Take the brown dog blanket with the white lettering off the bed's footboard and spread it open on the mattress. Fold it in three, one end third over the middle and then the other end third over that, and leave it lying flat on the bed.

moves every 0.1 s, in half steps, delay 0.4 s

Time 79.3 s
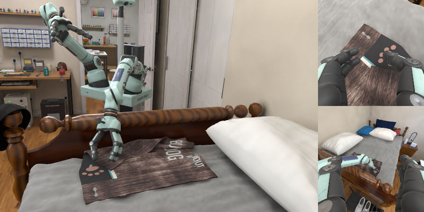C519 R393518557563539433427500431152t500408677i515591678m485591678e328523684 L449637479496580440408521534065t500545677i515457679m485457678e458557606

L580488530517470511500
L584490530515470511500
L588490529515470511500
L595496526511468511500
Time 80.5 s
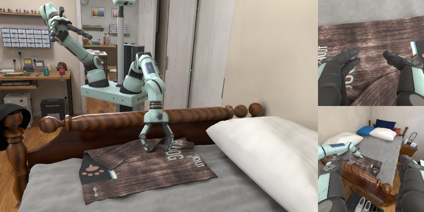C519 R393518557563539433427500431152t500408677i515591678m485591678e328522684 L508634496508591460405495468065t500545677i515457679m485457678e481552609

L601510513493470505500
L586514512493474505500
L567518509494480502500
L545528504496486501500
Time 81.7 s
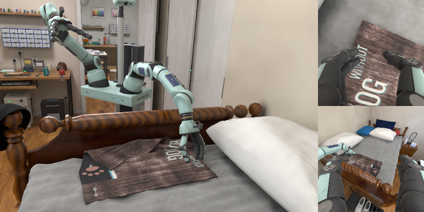C519 R393518557563539433427500431152t500408677i515591678m485591678e328522684 L549648501519588458428484433065t500545677i515457679m485457678e499566610

L546502476479496491500
L554500473477496490500m500497501
L556500472476496488500m500496501
L554502473474496488500
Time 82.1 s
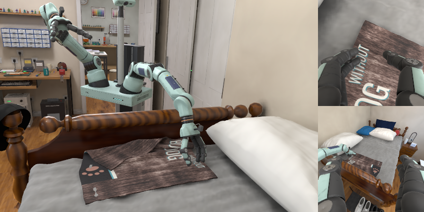C519 R393518557563539433427500431152t500408677i515591678m485591678e328522684 L552650500522586455428483433065t500545677i515457679m485458678e500568609

L550502474474498488500m500495501
L540502482481498490500
L527504487486498492500m500494501
L512504493
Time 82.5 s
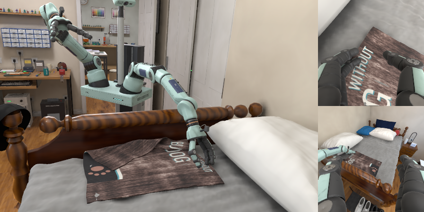C519 R393518557563539433427500431152t500408677i515591678m485591678e328522684 L562649494530576443429478433064t500545676i515457679m485459678e503571610

Lm500493501
hold
L504504499m500493501
hold
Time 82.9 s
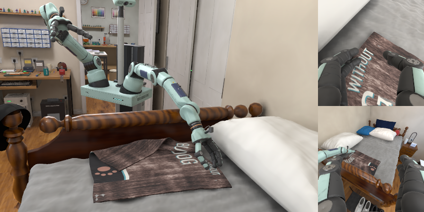C519 R393518557563539433427500431152t500408677i515591678m485591678e328522684 L569649491535567435429474435064t500545676i515457679m485459678e505575611

Lm500492501
hold
L503502501
L503494501m500492501
L502480499m500492501
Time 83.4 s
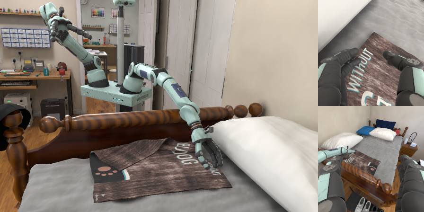C519 R393518557563539433427500431152t500408677i515591678m485591678e328522684 L570649491536567435429474435065t500545676i515457679m485458678e505575611

L496456500502502499500
L481438501504506499500m500501500
L448446505510514498500m500505499
R498500501 L418468510519522499500m500506499
L402482512523528498500
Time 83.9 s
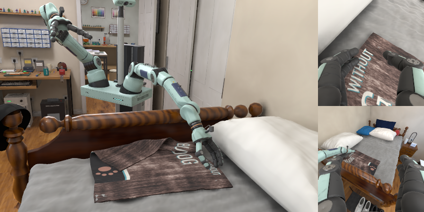C519 R393518557563539433427500431152t500408677i515591678m485591678e328522684 L570647491536567435428474435068t500545676i515457679m485453679e505574611

L399488511525528497500
L399490511525528499500
L399488511525528499500
L399490511525528499500
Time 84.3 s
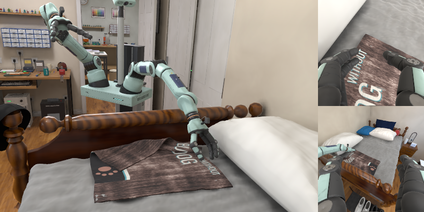C519 R393518557563539433427500431152t500408677i515591678m485591678e328522684 L560638492530571436422480441066t500545676i515457679m485455678e502561612

L399490511525528497500
L401490510525528497500
L399490511525528497500
L398492507523530498500
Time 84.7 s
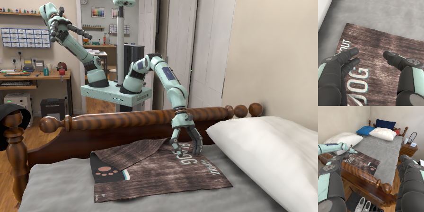C519 R393518557563539433427500431152t500408677i515591678m485591678e328522684 L538635494519581444411490455066t500545676i515457679m485457678e495552612

L396494503520532497500
L395500499515532494500
L395502495508534493500
L398506490502534493500
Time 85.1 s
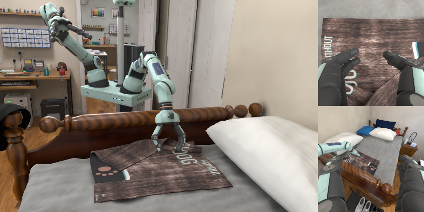C519 R394518557563539433427500431152t500408677i515591678m485591678e328522684 L517634497511589456404499474066t500545676i515457679m485457678e486550610

L403508486497534493500
L404512485495534493500
L404512485495536491500
L403510486495536491500
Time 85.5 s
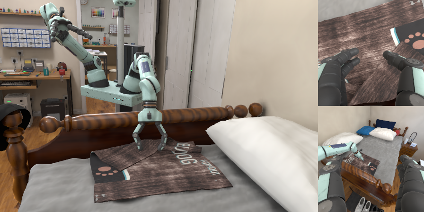C519 R394518556563539433427500431152t500408677i515591678m485591678e328522684 L494633497505593464400505498066t500545676i515457679m485457678e477552608

L404510485495536491500
L406510483495534493500
L408510484495534493500
L420514488495530493500
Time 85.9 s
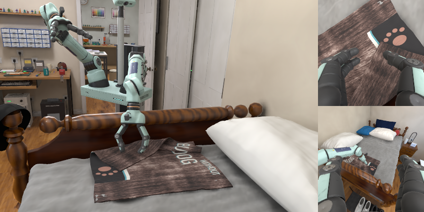C519 R394518557563539433427500431152t500408677i515591678m485591678e328522684 L473635493501592461403511523066t500545676i515457679m485457678e469552607

L434520491496524495500
L457528493497514497500
L477538496497508499500
L492540497
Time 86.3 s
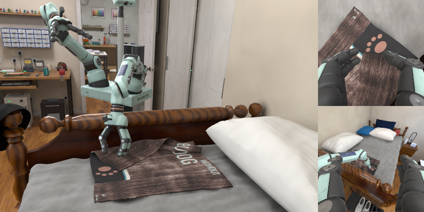C519 R393518557563539433427500431152t500408677i515591678m485591678e328522684 L453638490496591458413518547066t500545676i515457679m485457678e461556606

L498542501
L500536500500500500500
L498528501
L495512493496500501500
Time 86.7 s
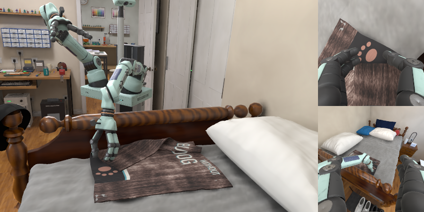C519 R393518557563539433427500431152t500408677i515591678m485591678e328522684 L443643488494590457421522557066t500545676i515457679m485457678e457562605

L491504486493500503500
L484504474487502501500
L476502464481502501500t500500501
L468502456475502503500
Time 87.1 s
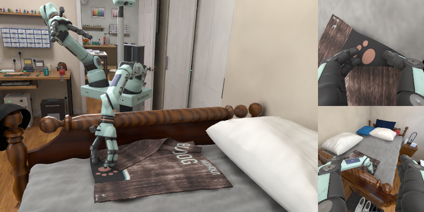C519 R394518556563539433427500431152t500408677i515591678m485591678e328522684 L443651488494590457421522557066t500545676i515457679m485457678e457566604

L468504455474502506500t500501501
L468504456474502504500t500502501
L472504461474502504500t500503501
L479504472480502503500t500504501
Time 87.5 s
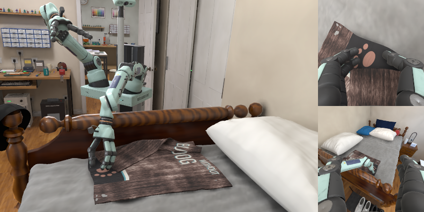C519 R394518557563539433427500431152t500408677i515591678m485591678e328522684 L440651483492586449421525556064t500543676i515457679m485457678e456568603

L488506481488500502500
L494506490494500500500
L496506495t500505500
L497506497
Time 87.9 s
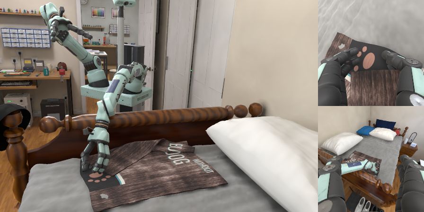C519 R394518557563539433427500431152t500408677i515591678m485591678e328522684 L433650474488575435421532553063t500542677i515457679m485457678e455572603

hold
L497504499t500505501
L497494499t500505501
L497480499
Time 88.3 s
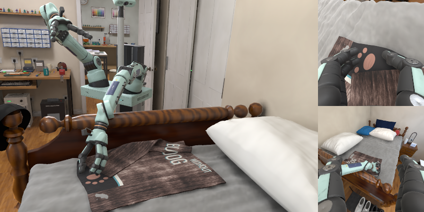C519 R394518557563539433427500431152t500408677i515591678m485591678e328522684 L432650472487572432421534552064t500543677i515457679m485457678e455573603

L506456500500498500500
L525438503502496499500t500499500
R501498502 L560448507506492500500t500497499
L590476511510488498500
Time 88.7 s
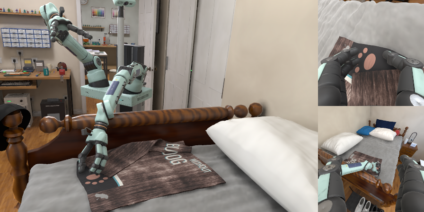C519 R394518556563539433427500431152t500408677i515591678m485591678e328522684 L432649472487572432421534551067t500546677i515457679m485457678e454573603

L608492513512488498500e552482502
R500500500 L608494513513488499500t500499500
L603494512513486499500
L590500511510488498500
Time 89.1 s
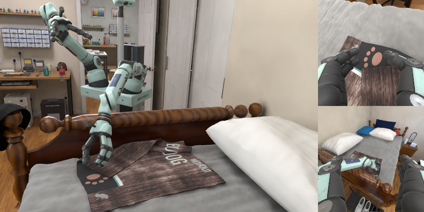C519 R393518557563539433427500431152t500408677i515591678m485591678e328522684 L440639473490574433419533549067t500546677i515457679m485457678e457565604

L565514507506492498500
L543528505504496499500
L519538504502498499500
R500500500 L507542502
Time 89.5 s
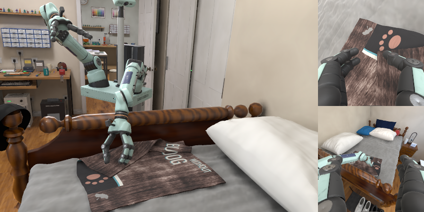C519 R394518557563539433427500431152t500408677i515591678m485591678e329523684 L463638475496579439415530544065t500545676i515457679m485457678e467563604

L500540500
L498530501
L493514505502500499500
L489504511504500500500
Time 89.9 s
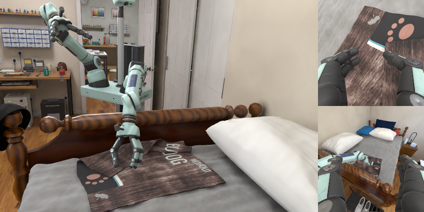C519 R393518557563539433427500431152t500408677i515591678m485591678e328523684 L471645476499581441414529542065t500545676i515457679m485457678e471566604

L481502518511502500500
L473502525515504499500
L468502529515504499500t500502500
L468502529515504499500
